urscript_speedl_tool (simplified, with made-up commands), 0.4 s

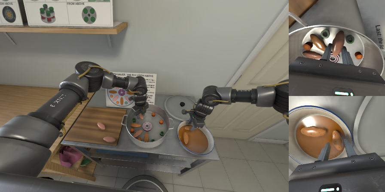R 324 612 335, 0 100 0, 1 0 100, 44. L -28 606 412, -1 100 -1, 77 1 64, 31. Base. Camera 664, 0 70 72, 100 0 0

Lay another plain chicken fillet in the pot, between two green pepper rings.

right: speedl(in_tool([0.000, 0.000, 0.000, 0.00, 0.00, 0.00]), a=5)
right: rq_move(153)
left: speedl(in_tool([0.001, 0.000, 0.029, 0.01, 0.00, -0.02]), a=5)
left: rq_move(196)
set_base([0.000, 0.000, 0.000])
